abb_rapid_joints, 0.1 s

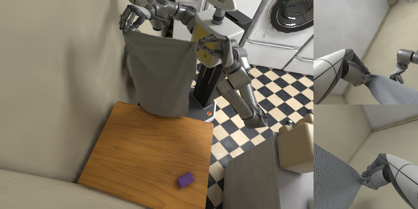R joints 106 52 -73 119 15 -76 94, 656 13 1457, 86 21 -47, 46 11 88, 0, tips 18 45 134, 26 57 137, 5 45 132, -11 51 132. L joints 17 64 20 133 -19 12 82, 413 257 1457, 76 -63 13, 43 34 -83, 0, tips 17 -41 135, 22 -55 136, 7 -50 135, -11 -52 132. Torso joints 725. Camera 846 658 1889, -24 -46 -86, -87 49 -2
T_ROB_R: MoveAbsJ [105.8,52.3,-73.4,118.7,14.9,-76.0,94.3], vmax, fine, tool0;
T_ROB_R: g_MoveTo 0.0;
T_ROB_R: Set_thumb [17.6,45.2,134.2];
T_ROB_R: Set_index [25.6,57.0,136.5];
T_ROB_R: Set_middle [5.2,44.5,132.0];
T_ROB_R: Set_ring [-11.0,51.3,131.6];
T_ROB_L: MoveAbsJ [17.4,64.1,20.0,132.9,-18.5,12.3,81.8], vmax, fine, tool0;
T_ROB_L: g_MoveTo 0.0;
T_ROB_L: Set_thumb [16.9,-41.0,135.0];
T_ROB_L: Set_index [21.6,-54.8,135.8];
T_ROB_L: Set_middle [7.3,-49.6,134.9];
T_ROB_L: Set_ring [-11.0,-51.6,131.7];
Set_torso [724.6];

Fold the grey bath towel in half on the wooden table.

T_ROB_R: MoveAbsJ [104.8,49.4,-74.7,115.1,12.7,-73.7,94.4], vmax, fine, tool0;
T_ROB_R: g_MoveTo 0.3;
T_ROB_R: Set_thumb [20.2,70.3,122.9];
T_ROB_R: Set_index [20.8,37.8,128.9];
T_ROB_R: Set_middle [5.3,43.4,131.3];
T_ROB_R: Set_ring [-11.0,52.1,131.6];
T_ROB_L: MoveAbsJ [11.3,66.5,22.1,133.5,-19.7,7.6,82.9], vmax, fine, tool0;
T_ROB_L: Set_thumb [20.6,-69.8,122.6];
T_ROB_L: Set_index [21.3,-37.8,128.8];
T_ROB_L: Set_middle [5.8,-43.5,131.3];
T_ROB_L: Set_ring [-11.0,-52.0,131.6];
